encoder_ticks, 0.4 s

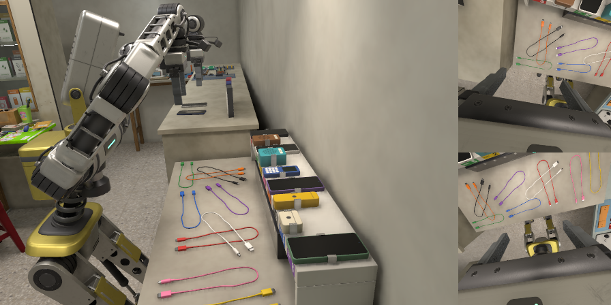R joints 135 12 -82 73 131 -115 74, 342 -22 420, 0 0 -100, 0 -100 0, 110. L joints -12 137 31 78 134 -109 14, 376 369 397, 0 0 -100, 0 -100 0, 110. Torso joints 330. Base. Camera 458 -962 610, 1 93 -37, 100 -3 -6
3584,2182,1112,2882,3540,737,2893,110,1916,3603,2405,2933,3574,807,2205,110,330,0,0,2048

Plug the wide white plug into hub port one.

3583,2179,1111,2879,3539,737,2893,110,1919,3600,2404,2937,3573,807,2206,110,330,5,0,2035
